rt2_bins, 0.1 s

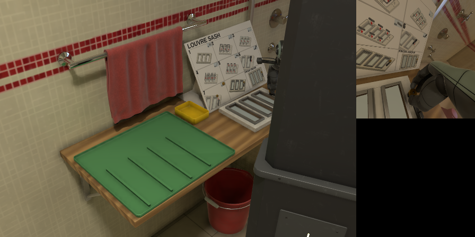R 721 216 53, 0 0 -100, 98 22 0, 17, tips 20 37 148, 31 74 150, 8 74 150, -13 51 68. Base. Camera -752 54 832, 77 32 -55, 38 -93 0

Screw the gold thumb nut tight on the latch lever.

0 128 128 128 129 128 103 249 128 128 128 128 128 128 128 128 128 128 128 128 128 128 128
